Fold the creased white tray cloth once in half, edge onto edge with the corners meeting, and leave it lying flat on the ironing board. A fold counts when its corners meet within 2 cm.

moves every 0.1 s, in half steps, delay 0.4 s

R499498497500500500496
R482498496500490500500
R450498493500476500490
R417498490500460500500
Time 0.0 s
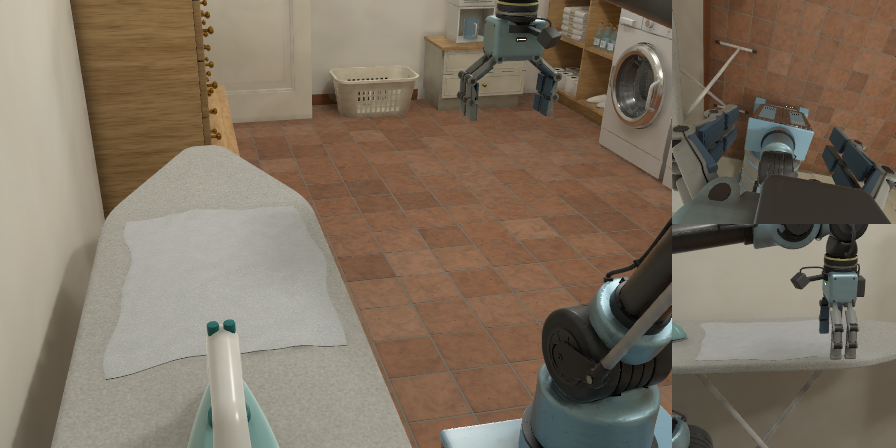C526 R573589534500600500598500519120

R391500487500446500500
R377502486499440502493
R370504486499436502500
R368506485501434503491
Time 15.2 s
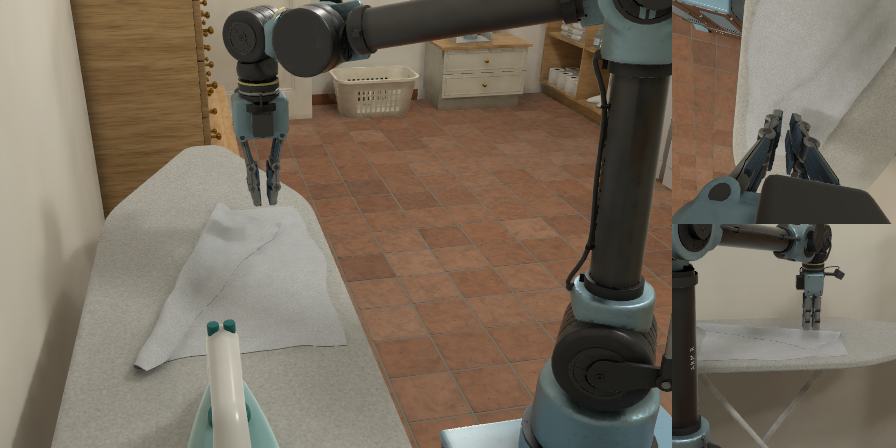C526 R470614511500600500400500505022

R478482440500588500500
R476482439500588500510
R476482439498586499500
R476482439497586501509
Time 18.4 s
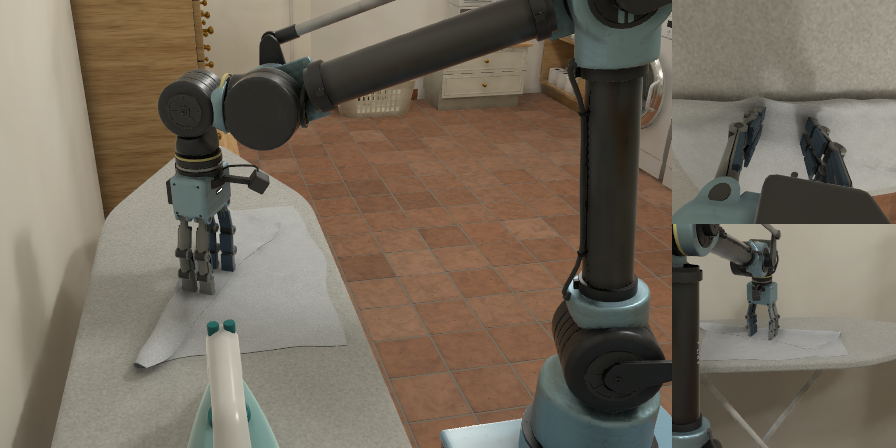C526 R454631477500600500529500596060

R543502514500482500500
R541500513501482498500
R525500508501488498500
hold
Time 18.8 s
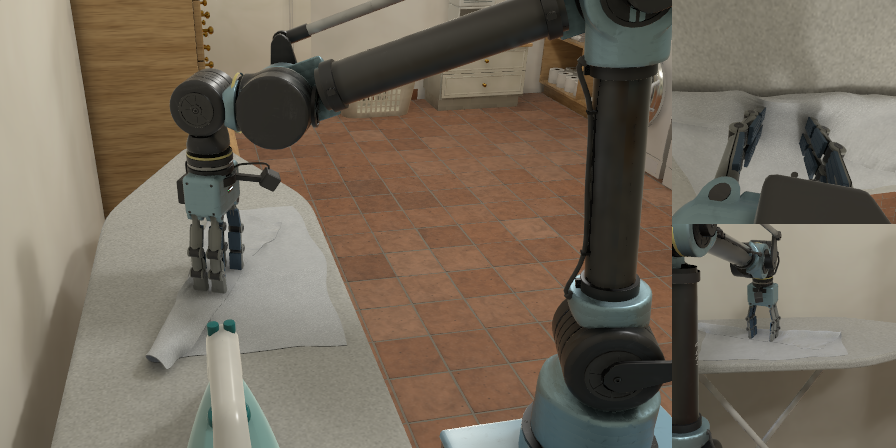C526 R460631479500600500519500598060

hold
hold
hold
hold
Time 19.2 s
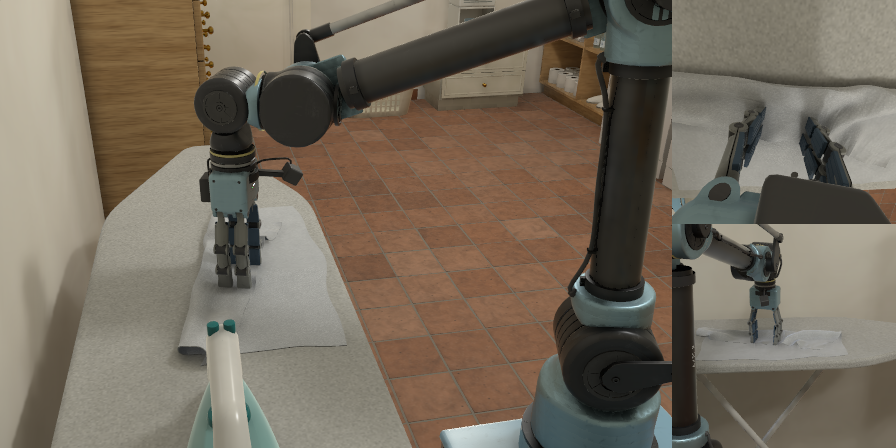C526 R465631481500600500511500599060

R501500498
R501498498
R501492498
R501486498
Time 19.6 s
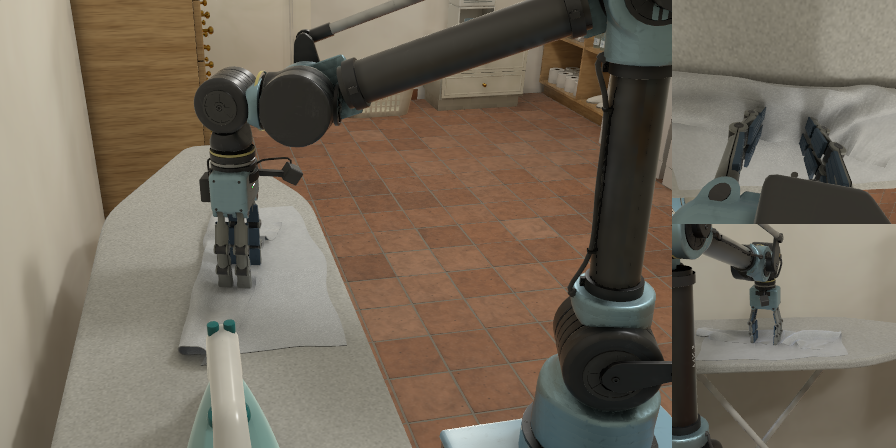C526 R465631481500600500511500599060

R501474498
R500460493500494500500
R494444464500464500500
R489438433500432500500
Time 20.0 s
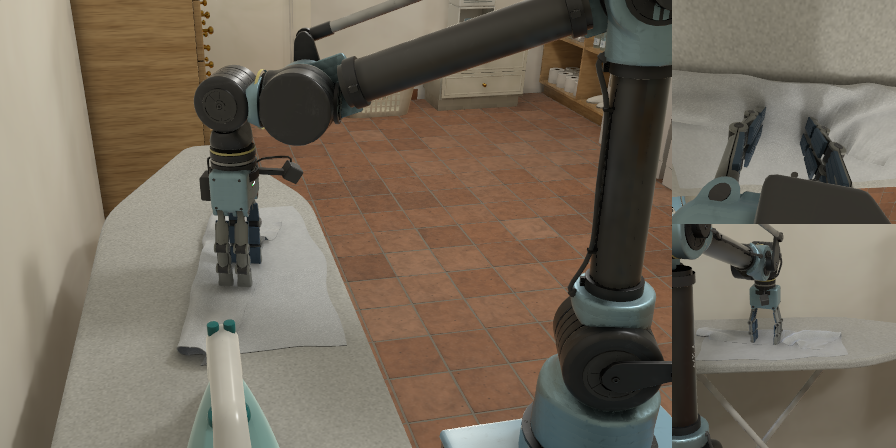C526 R465630481500600500511500599060

R485450416500416500500
R486470412500412500500
R483482408500412500500
R483486405497414501500
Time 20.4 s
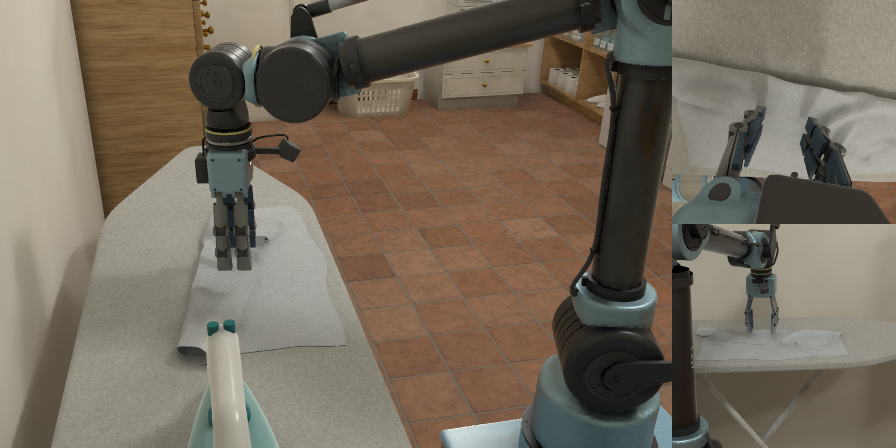C526 R464617471500600500477500597060

R482490402497414501500
R484494404498416499500
R485496416498428499500
R487498436497446501500
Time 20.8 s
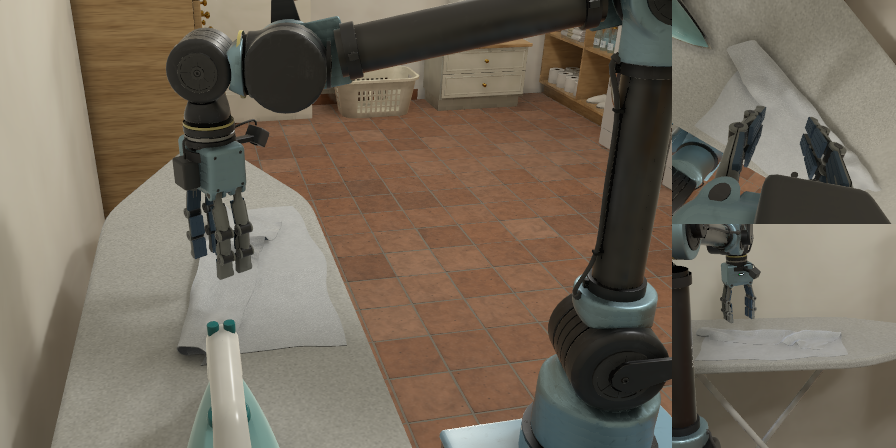C526 R461614454500600501427500569060

R492500463499472502500
hold
hold
R501498498498500499500
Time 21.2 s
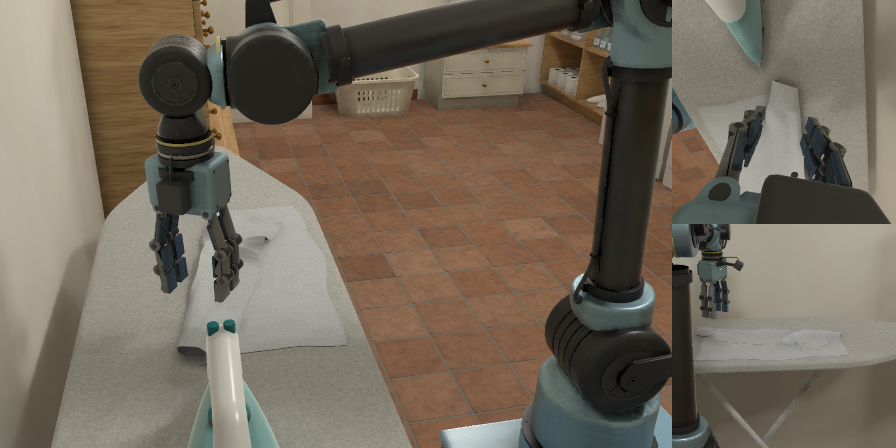C526 R457613436500600500402500520060

hold
hold
R511520486500506500470
R523542474501512503460
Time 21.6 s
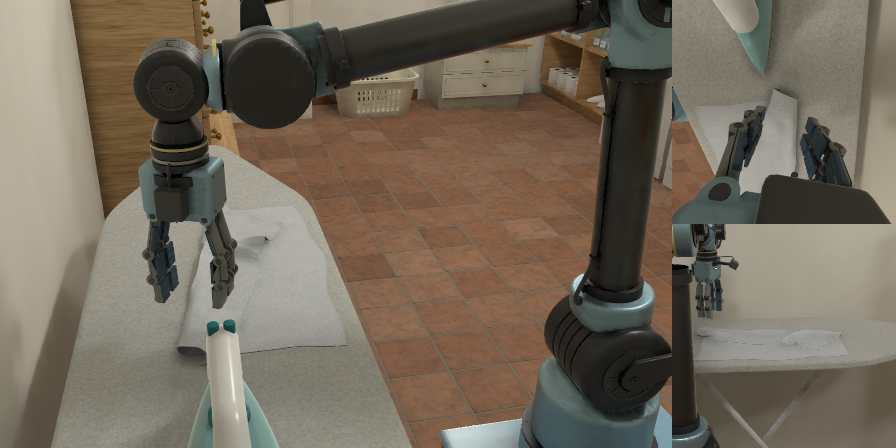C526 R457613436500600500402500518060

R528548470501514503460
R526546473500514500460
R514540481
R502534492
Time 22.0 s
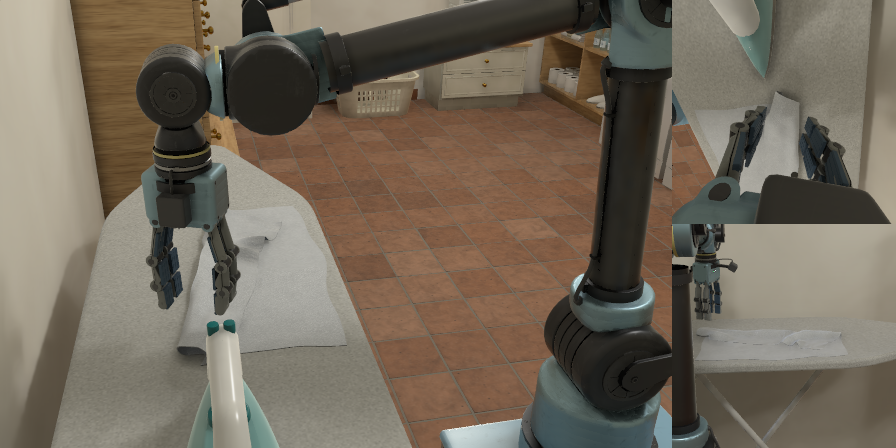C526 R460617433500600500403500523041

R490524501
R484516504
R478510505
R475506506
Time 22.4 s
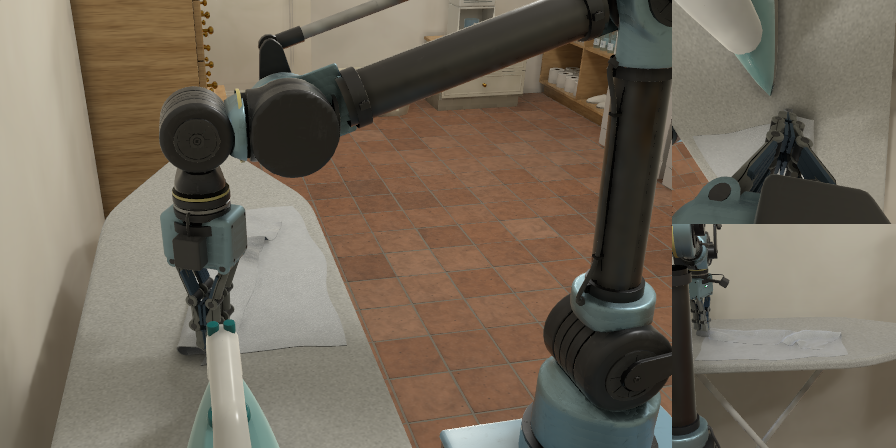C526 R463626429499600500404499528000

R473502507
R473500507
R474500505
R478500505
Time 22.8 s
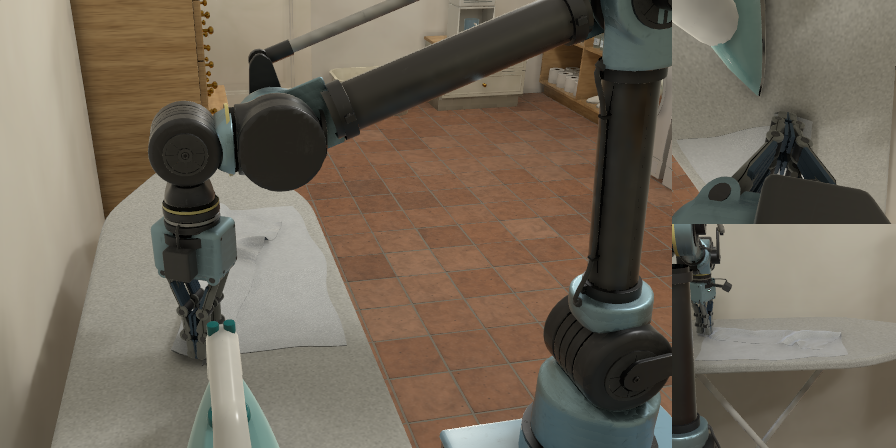C526 R458629431500600500404500529000

R486500503
R496498500
hold
hold
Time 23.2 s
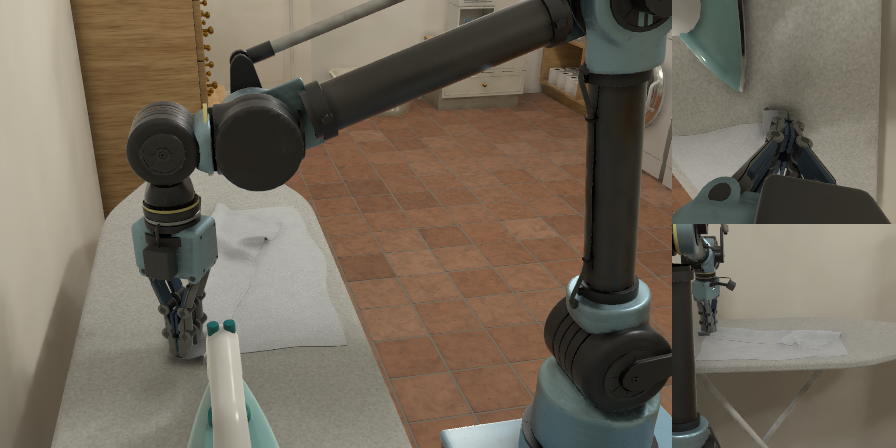C526 R453630433500600500404500528000

hold
R491500499
R481500500
R476498502
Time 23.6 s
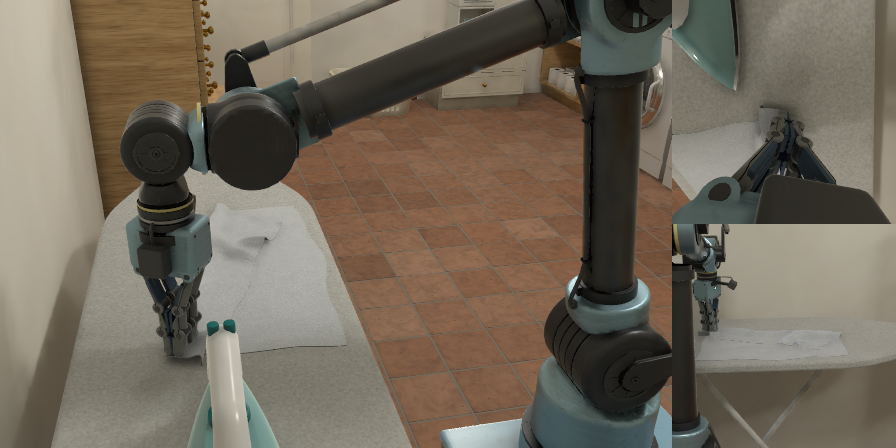C526 R452629433500600500404500528000

R478498501
R486500501
hold
hold
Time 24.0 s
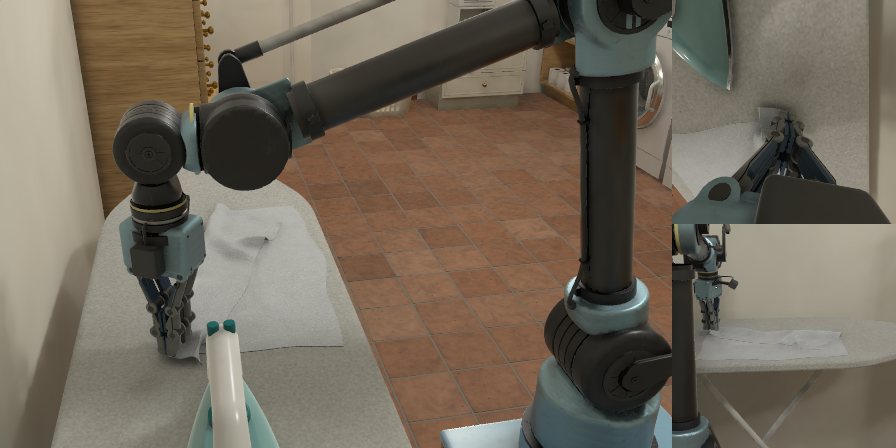C526 R449629433500600500404500528000

hold
R500488496
R502476497
R513468494500498500500
